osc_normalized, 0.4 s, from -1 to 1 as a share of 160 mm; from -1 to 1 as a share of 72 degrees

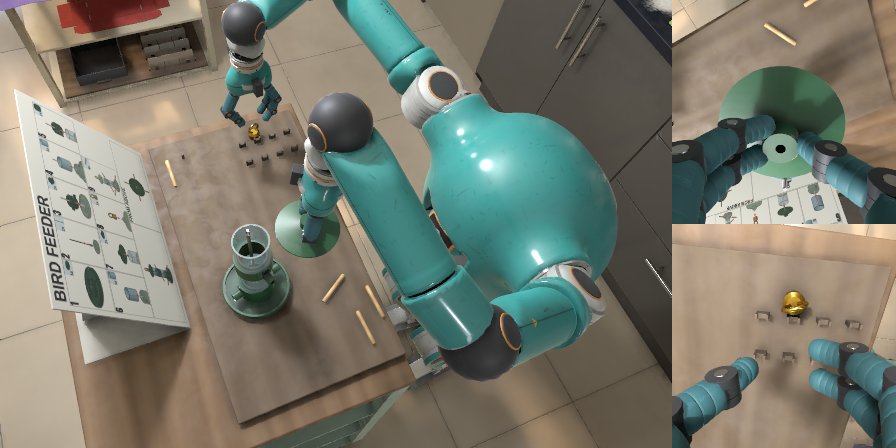R 430 -358 119, 1 2 -100, -98 -17 -2, 34, tips 0 -26 144, 12 25 146, -12 25 146. L 443 4 306, 10 -6 -99, 48 88 -1, 15, tips 0 17 145, 12 -14 146, -12 -18 146. Base. Camera 597 357 1019, -23 -41 -88, -93 37 7

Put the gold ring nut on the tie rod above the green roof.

[-0.035, -0.147, -0.083, -0.005, 0.006, 0.016, 0.40, 0.000, -0.052, 0.017, 0.000, 0.046, 0.013, 0.000, 0.046, 0.013, 0.000, 0.000, 0.000, 0.000, 0.000, 0.000, 0.99, 0.000, 0.000, 0.000, 0.000, 0.000, 0.000, 0.000, 0.000, 0.000, 0.000, 0.000, 0.000]
